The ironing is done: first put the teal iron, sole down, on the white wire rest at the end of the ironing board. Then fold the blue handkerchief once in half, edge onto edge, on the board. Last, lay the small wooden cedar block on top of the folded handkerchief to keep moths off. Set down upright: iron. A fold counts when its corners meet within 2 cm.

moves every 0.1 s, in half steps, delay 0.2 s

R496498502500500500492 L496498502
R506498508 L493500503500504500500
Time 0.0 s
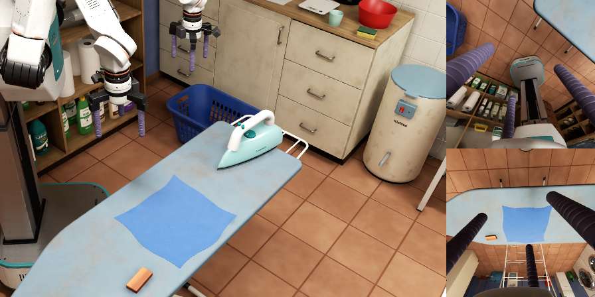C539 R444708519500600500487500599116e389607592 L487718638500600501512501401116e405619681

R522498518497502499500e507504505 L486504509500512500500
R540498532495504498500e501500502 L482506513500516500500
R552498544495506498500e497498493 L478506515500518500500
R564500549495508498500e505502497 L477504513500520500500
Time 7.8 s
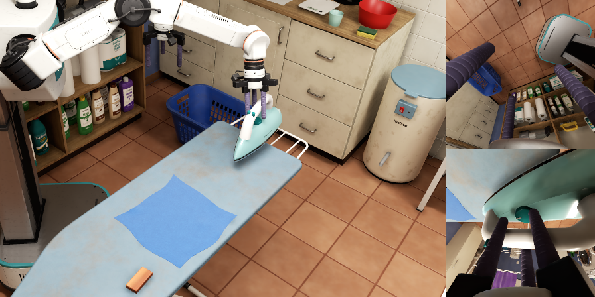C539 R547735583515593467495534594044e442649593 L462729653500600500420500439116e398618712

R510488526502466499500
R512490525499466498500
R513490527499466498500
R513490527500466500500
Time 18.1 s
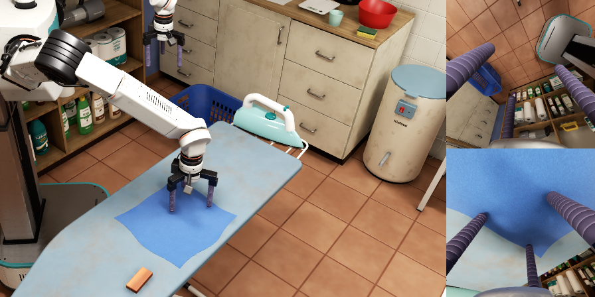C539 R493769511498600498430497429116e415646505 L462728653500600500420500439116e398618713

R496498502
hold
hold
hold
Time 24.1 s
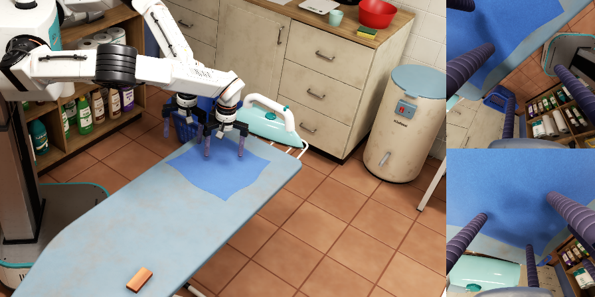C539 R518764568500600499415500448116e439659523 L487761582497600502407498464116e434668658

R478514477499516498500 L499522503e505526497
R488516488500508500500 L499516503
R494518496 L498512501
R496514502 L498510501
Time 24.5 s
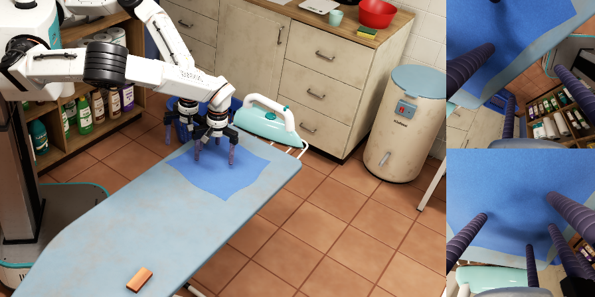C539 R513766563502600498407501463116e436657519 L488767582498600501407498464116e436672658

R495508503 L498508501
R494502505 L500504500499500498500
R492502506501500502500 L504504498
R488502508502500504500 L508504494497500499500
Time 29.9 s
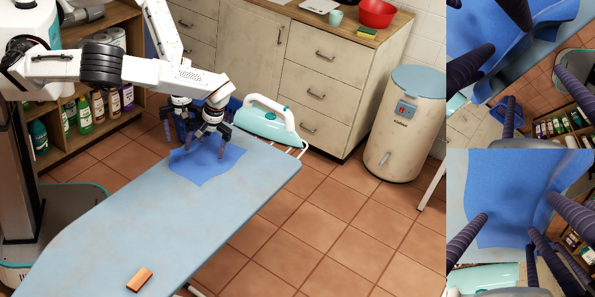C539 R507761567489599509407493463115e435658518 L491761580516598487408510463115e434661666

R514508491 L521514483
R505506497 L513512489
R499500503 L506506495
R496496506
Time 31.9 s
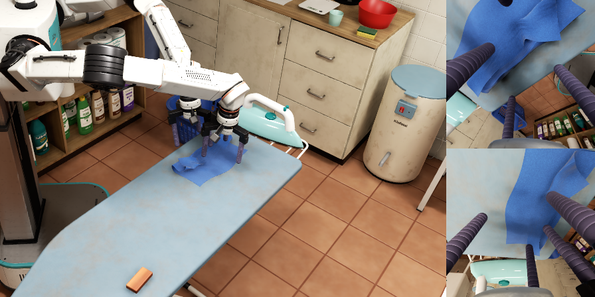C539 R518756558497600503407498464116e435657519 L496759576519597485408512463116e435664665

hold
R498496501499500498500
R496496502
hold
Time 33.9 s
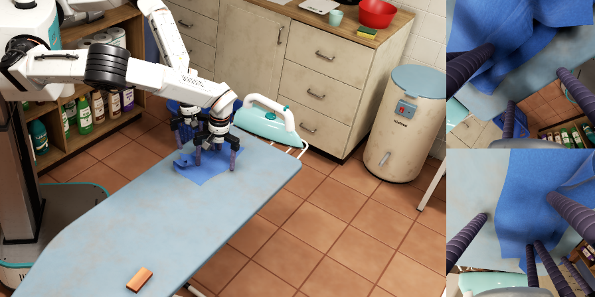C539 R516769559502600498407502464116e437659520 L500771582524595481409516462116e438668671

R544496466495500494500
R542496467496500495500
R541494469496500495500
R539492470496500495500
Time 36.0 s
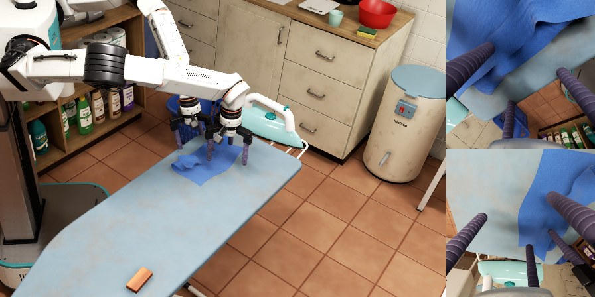C539 R520757557503600498407501463116e435656519 L500771582524595481409516462116e437668671

R466540525
R483544515
R492540506
R496530502e514524502
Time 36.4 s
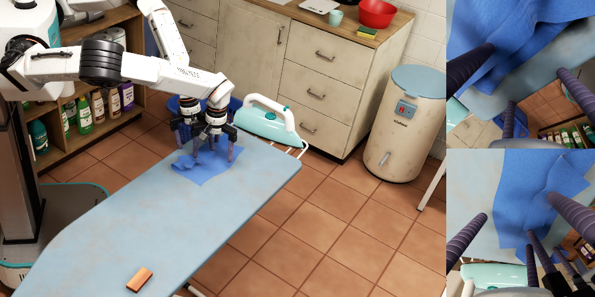C539 R512764563502600499407501463116e435656519 L500771582524595481409516462116e438668670

R498520501
R501512497
R506502495
R513502489
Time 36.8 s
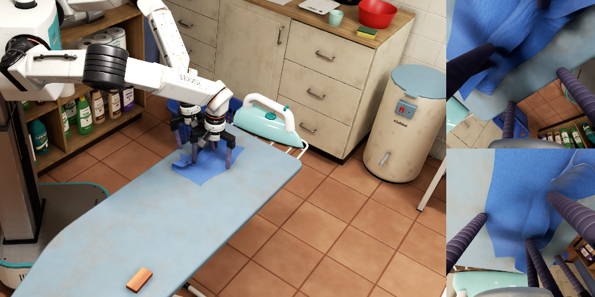C539 R512769563501600499407501463116e436658519 L500771582524595481409516462116e438668671

R520500482497500499500
R526500476
R530500475498500496500
R530500475
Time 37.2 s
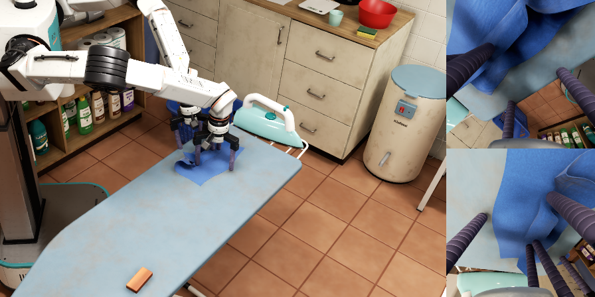C539 R516769560501600499407501463116e438660519 L500771582524595481409516462116e438668670

R529500477496500497500
R526498481
R523498482
R513498489
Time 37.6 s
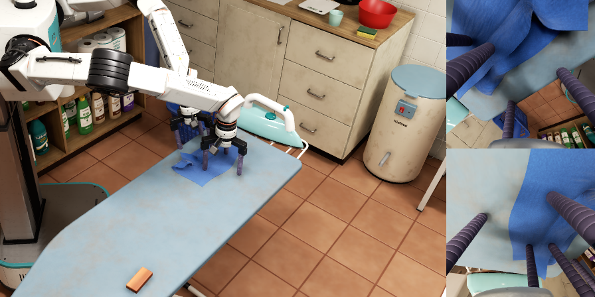C539 R522769555502600498407501463116e439662520 L500771582524595481409516462116e437668670

hold
hold
hold
hold
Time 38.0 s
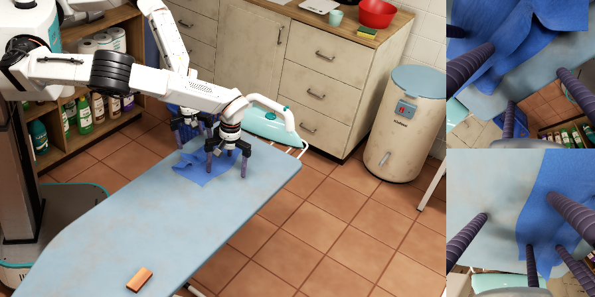C539 R524769553503600498407502463116e440663520 L500771582524595481409516462116e437668670

hold
R499480503 L497506504492498493500
R501458506 L499510503486498485500
R494442520e495482504 L499510503484500481500e496486511
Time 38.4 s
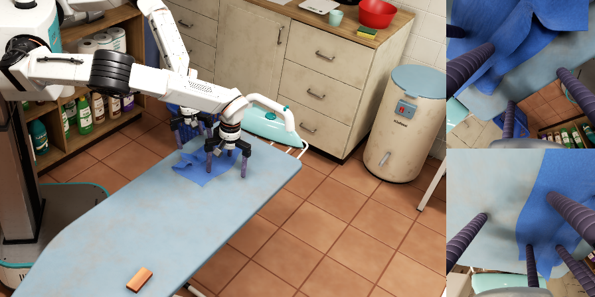C539 R524768553503600498407502463116e439662520 L500772582527594479409517462116e437666671

R489442536 L501510502484500481500e493482503
R479462552 L500508500484500481500e489476485
R472484567 L500508500485500483500e478464459
R467498571 L498506501490500489500e479472457
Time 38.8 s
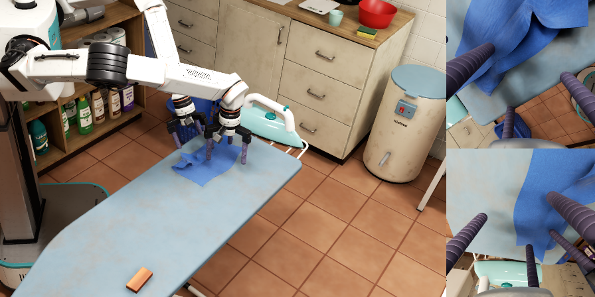C539 R522757560503600497407502463116e437657522 L500773582541585468413527459116e434659671

R466502572
R471514560
R481530544
R489540523
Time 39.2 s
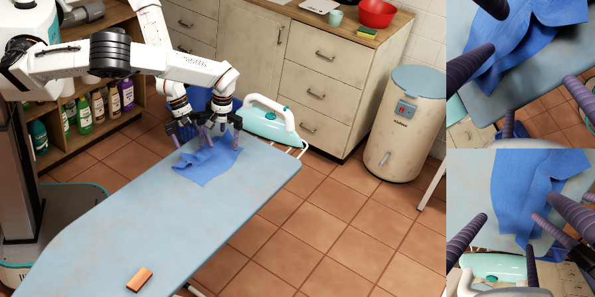C539 R516758575503600497407502463116e439653528 L500773582545581464414529458116e431654665

R493540508
R496532502
R498522501
R502512499
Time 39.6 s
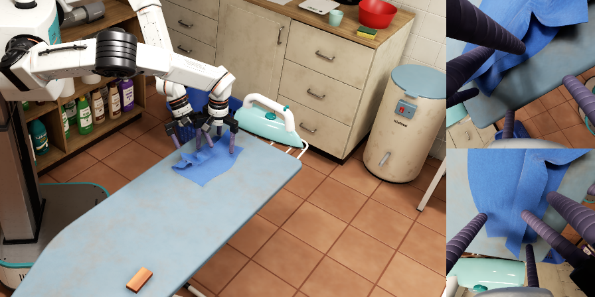C539 R514767578503600497407502463116e442656530 L501773582546582464414530458116e431654665

R506502495e507518497
R515498489
R523498482
R527498478
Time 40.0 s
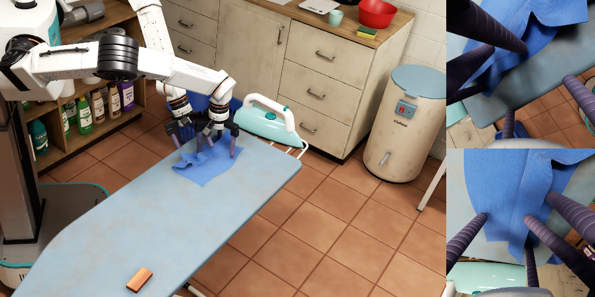C539 R516769577503600497407502463116e442658530 L501773582546582464414529458116e431654665

R534498473499500498500
R537498471498500496500
R539496470
R537496471
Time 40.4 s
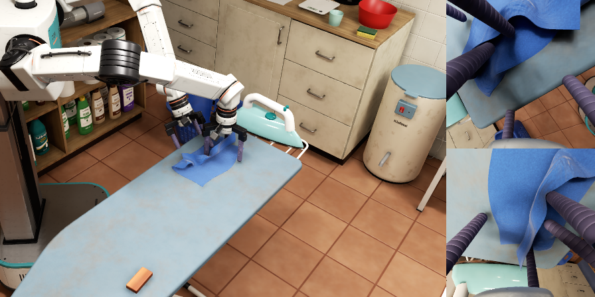C539 R524769571504600497407502463116e444661530 L501773582546581464414530458116e431654665

R532498474499500498500
R525498479
R519498484
R512498492
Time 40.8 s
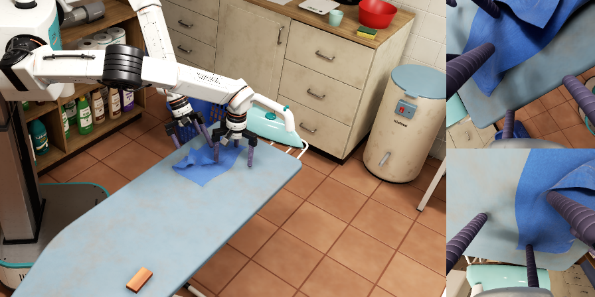C539 R532768565504600497407503463116e446665531 L501773582546582464414529458116e431654665

hold
R498498501
hold
hold
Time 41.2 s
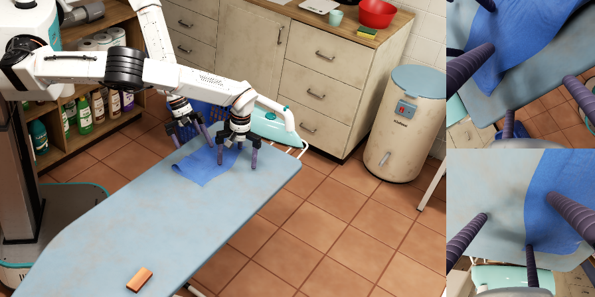C539 R533768563505600497407503463116e446666531 L501773582545581464414529458116e431654665

R498496501
R498488501 L495496503
R498480501 L494486505e509508523
R496470502 L487472511e508500540
R494464501 L478460519e499482540
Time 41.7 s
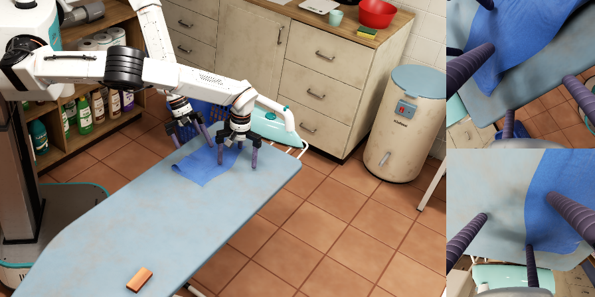C539 R533767563505600497407503463116e446665531 L500772582545582464414529458116e431654666

R483462493 L467446529e487460537
R473466480 L463440538e480452545
R469480473501500502500 L466446550505500506500e493476570
R470492474 L469460557510500515500e505500584
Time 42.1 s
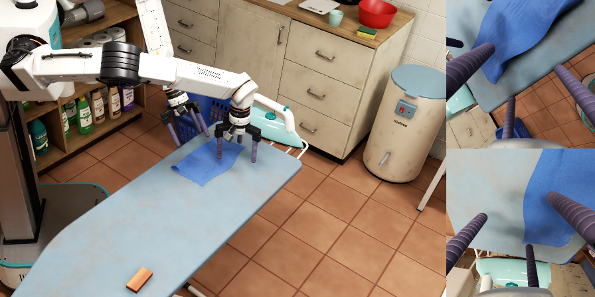C539 R531759561505600496407503463116e442660527 L495762588545582464414529458116e428645675

R471498476 L473468564514500520500e505506580
R467500474 L470466572518500523500e501508572
R466498472501500502500 L467464575519500526500e496502562
R467496473 L466464576520500528500e494498543
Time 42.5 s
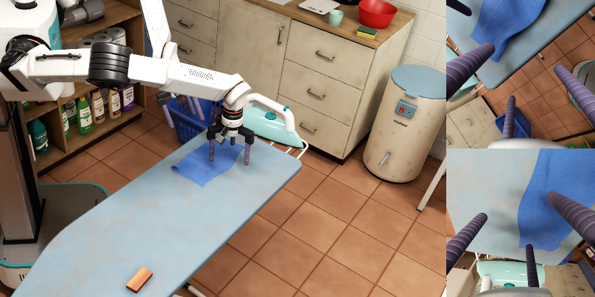C539 R524759555504600497407503463116e437658520 L489753602534590473411522460116e427643693

R471496476 L467464575523502529500
R475500481 L469464575522502527500
R479498484 L472466571519500526500
R481498489e493508486 L475470563517500521500
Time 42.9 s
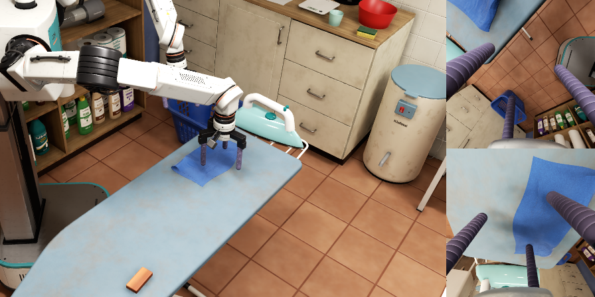C539 R518759549504600498407502463116e432657514 L482746618515598488407510463116e425640701

R487498491 L479474554513500518500
R491498495501500502500 L483478544511500515500
L487484533509500509500e499502507
L493490517
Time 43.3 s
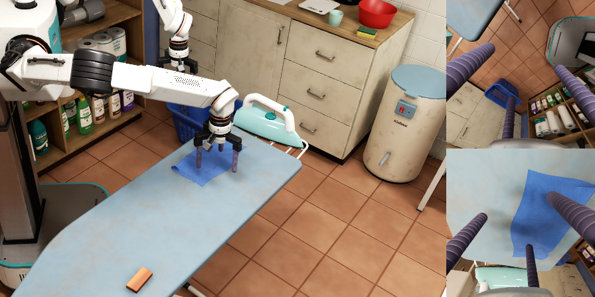C539 R515759547503600498407502463116e430658511 L478740630502600498407501464116e422638705

L496496506
hold
hold
hold
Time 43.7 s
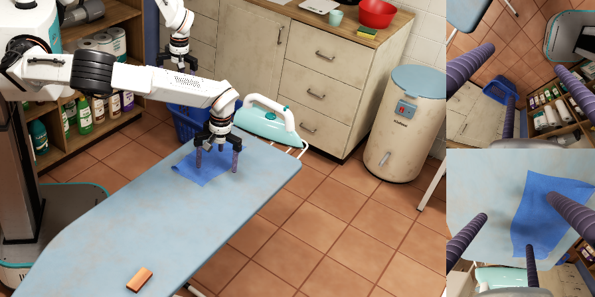C539 R516759547503600498407502463116e430658511 L477739632501600500407500464116e422638706

R498512496500496500500
R499530494500494500500
R497538495499494498500
R496534497499496498500
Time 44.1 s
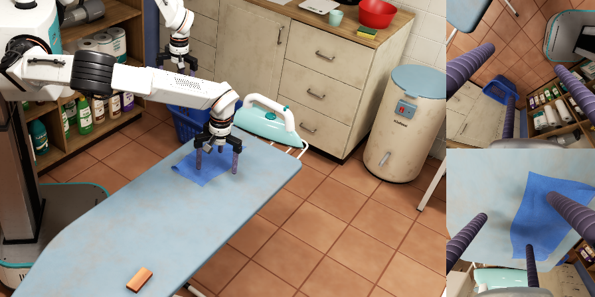C539 R516762546502600498408501461116e431660511 L477739632501600500407500464116e422638706

R496524502
R498516501500498500500
R499506498500496500500
R500500496500496500500
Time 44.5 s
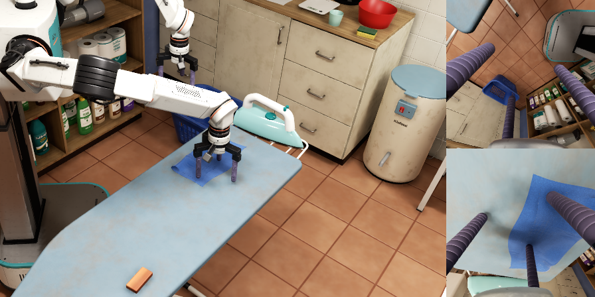C539 R516769545503600498409502459116e432662511 L477739632500600500407500464116e422638706

R501500493500494500500
R500500491499490498500
R500500491499492498500
R499498494500494500500
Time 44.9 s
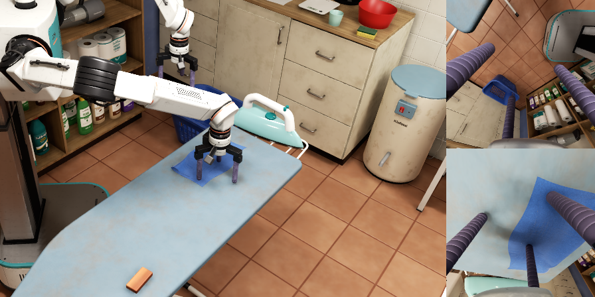C539 R516769544503600498411502454116e432663510 L477739632501600500407500464116e422638705

R498488496
R497474499
R492454497
R489440490e482486486
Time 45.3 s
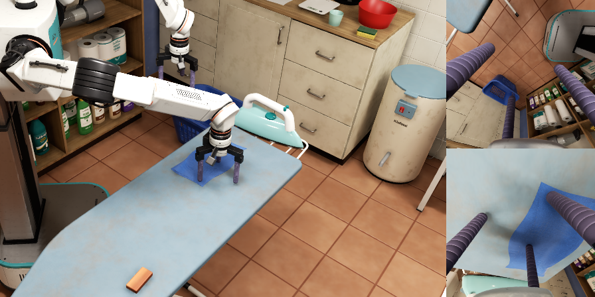C539 R516767543503600498412502452116e431662509 L478739632500600500407500464116e422638705

R483440484
R482454482
R488474488
hold
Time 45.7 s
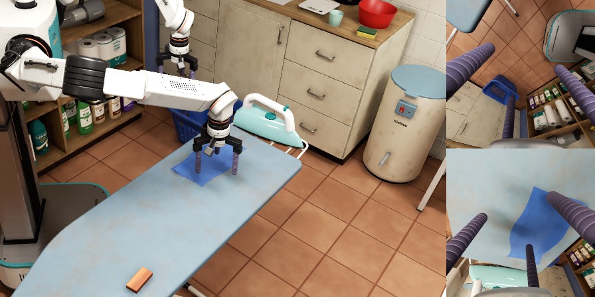C539 R514755540503600498412502452116e425659505 L477739632501600500407500464116e422638706

hold
hold
hold
hold
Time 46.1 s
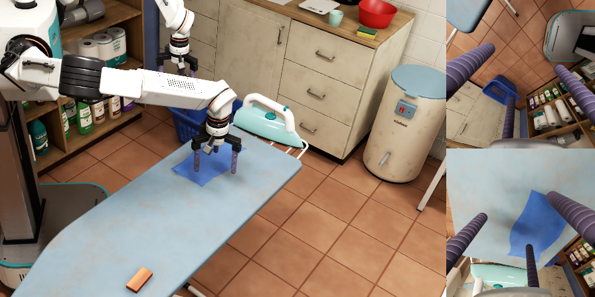C539 R513754539503600498412502452116e425658505 L477739632500600500407500464116e422638706

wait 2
R488496479500504500460
R476496454500506500460
R465496432500510500460
R460496421500512500500e454520455
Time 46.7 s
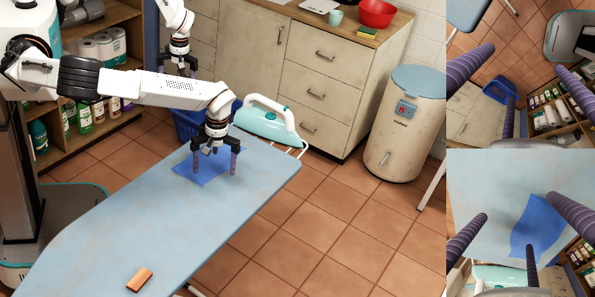C539 R511754534503600498411502454116e421659502 L478739632500600500407500464116e422638706

R457496414500514500467e451526453
R455496411501516502500e447528454
R456494408499516503500e449530458
R456496408499518503500
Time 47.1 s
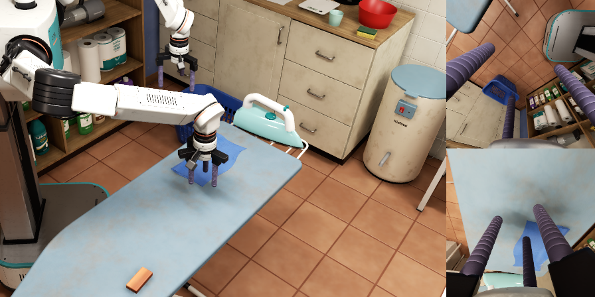C539 R502754515503600499407502463064e408664490 L477739632501600500407500464116e422638706

R455496406499518503500
R453496407498518501500
R453494407498518501500
R453494407499518503500
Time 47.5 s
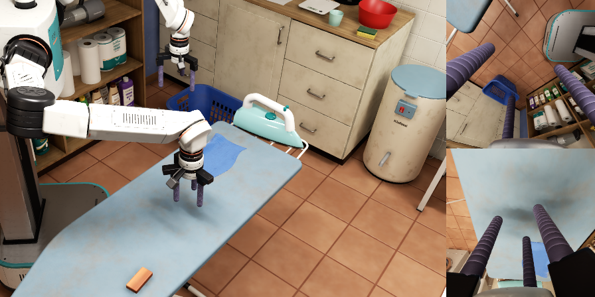C539 R492754495502600499403502476064e395674481 L477739632500600500407500464116e422638706

R458494412499516503500
R458496418499516503500
R457496414499516503500e470586492
R452496410498516501500e471558496
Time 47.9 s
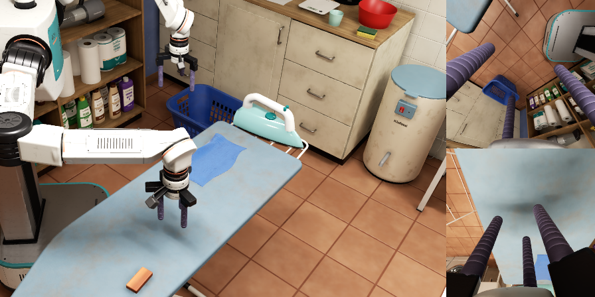C539 R484753475501600500401501489064e384693476 L477739632500600500407500464116e422638706

R446496402499516503500e474528497
R446494397499514503500e479510497
R457496414498510501500e486502498 L496498502
R465500428e495500498
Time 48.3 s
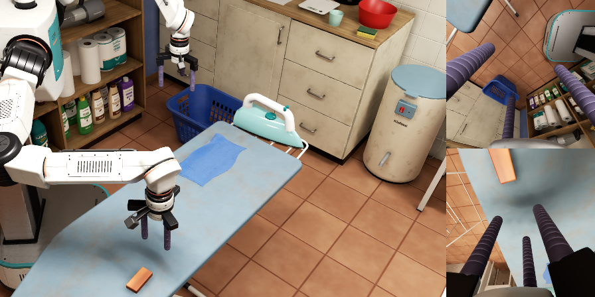C539 R474753455500600501400500499064e378703476 L477739632501600500407500464116e422638706

R471508443
R478518459
R487524477
R492526493
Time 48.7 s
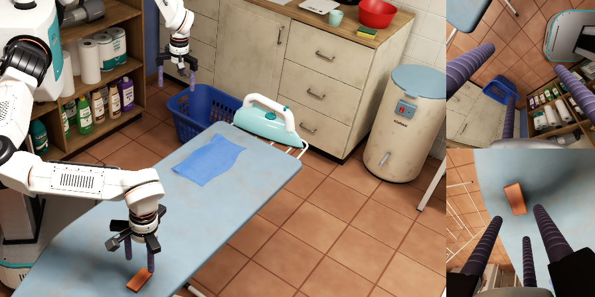C539 R468756442500600500400500501064e376705475 L477739632500600500407500464116e422638706

R496516502
R497504504
hold
hold
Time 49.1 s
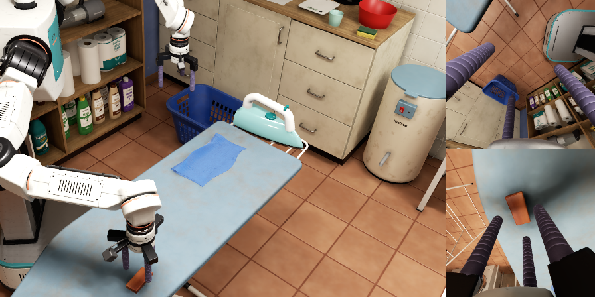C539 R467760441500600500400500501064e375706475 L477739632500600500407500464116e422638706

R496512502
R496526502
R496530502
R499526503
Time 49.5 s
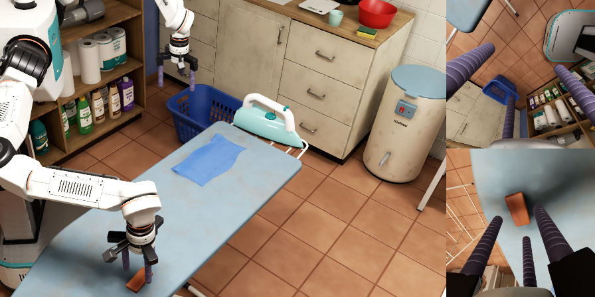C539 R467764441500600500400500501064e375707476 L477739632501600500407500464116e422638706

R497520504
R496512502
hold
hold
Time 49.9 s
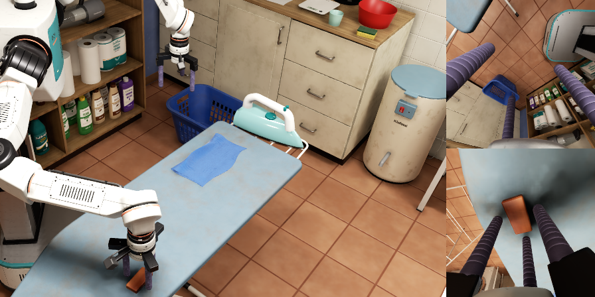C539 R467769441500600500400500501064e375707476 L477739632500600500407500464116e422638706

hold
R497496504500500500464
hold
hold
hold
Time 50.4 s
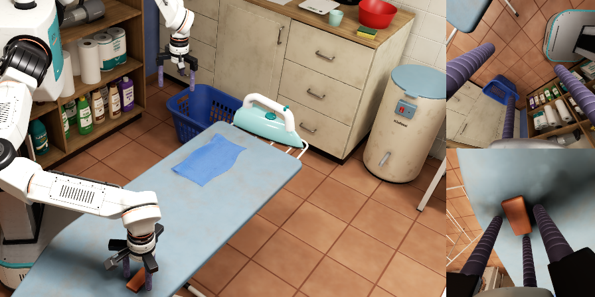C539 R467769441500600500400500501063e375707476 L477739632500600500407500464116e422638706

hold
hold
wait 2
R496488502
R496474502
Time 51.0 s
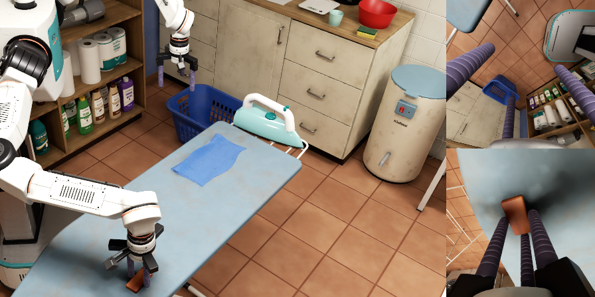C539 R467769441500600500400500501042e375707476 L477739632500600500407500464116e422638706

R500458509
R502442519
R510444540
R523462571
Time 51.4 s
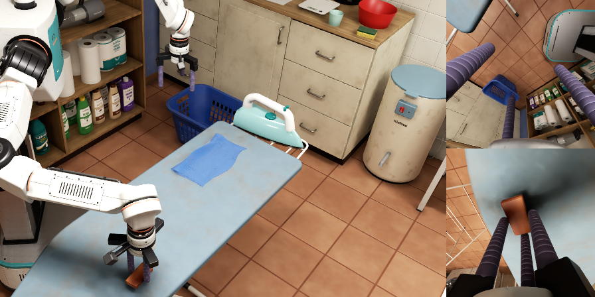C539 R468761442500600500400500501042e375706475 L477739632500600500407500464116e422638706

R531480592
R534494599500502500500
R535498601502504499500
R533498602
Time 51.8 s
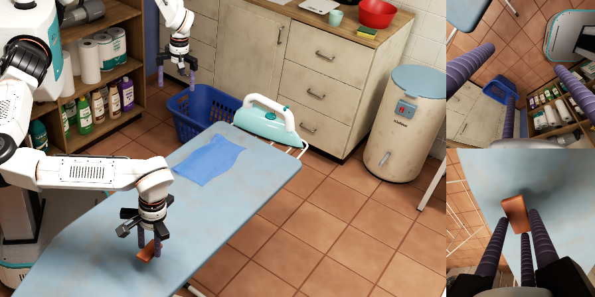C539 R475756460500600499400500502043e378701475 L477739632500600500407500464116e422638706

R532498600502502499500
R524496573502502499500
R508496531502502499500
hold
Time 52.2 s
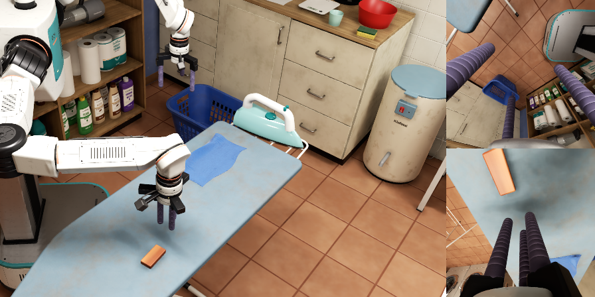C539 R482756480500600499400500504028e384694476 L477739632500600500407500464116e422638706

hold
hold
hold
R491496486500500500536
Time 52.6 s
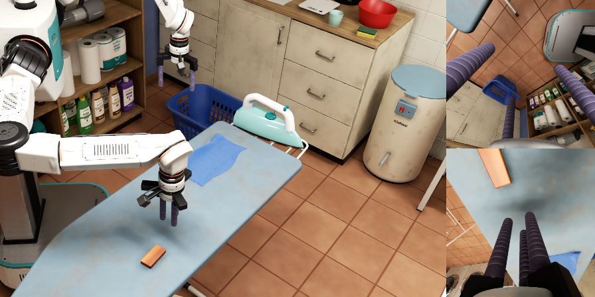C539 R482756480500600500400500505028e384694476 L477739632501600500407501464116e422638706

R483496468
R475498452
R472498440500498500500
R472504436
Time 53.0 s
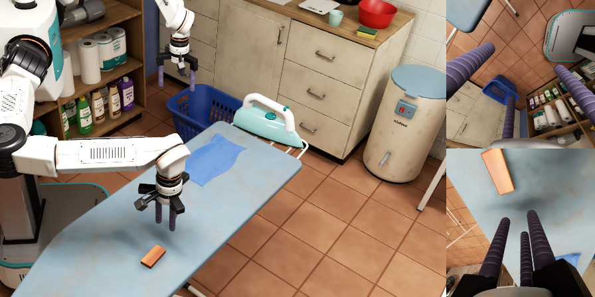C539 R480756474500600500400500504062e381697475 L477739632500600500407500464116e422638706

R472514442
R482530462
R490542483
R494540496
